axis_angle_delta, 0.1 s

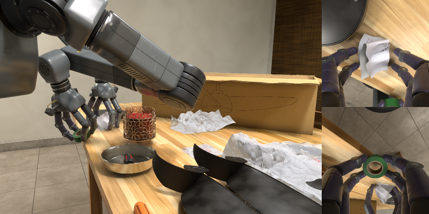R 362 -37 28, 35 -7 -93, 1 100 -6, 35, tips 23 -27 176, 22 27 175, -22 31 175, -22 -32 175. L 549 -8 18, 0 -1 -100, -17 -98 1, 88, tips 22 54 176, 22 -53 176, -22 -53 176, -22 53 176. Camera -379 -660 296, 91 38 -18, 39 -92 0

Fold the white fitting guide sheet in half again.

right position: 0.0 0.0 0.0; gripper: 1.9; thumb: -0.1 1.4 -0.5; index: 0.0 -2.0 -0.6; middle: 0.0 -2.2 -0.6; ring: 0.0 2.2 -0.6
left position: 0.0 0.0 -0.1; rotation: -0.98 -0.14 -0.14 0.2; gripper: 8.8; thumb: 0.0 0.0 0.0; index: 0.0 0.0 0.0; middle: 0.0 -0.2 0.0; ring: 0.0 0.0 0.0
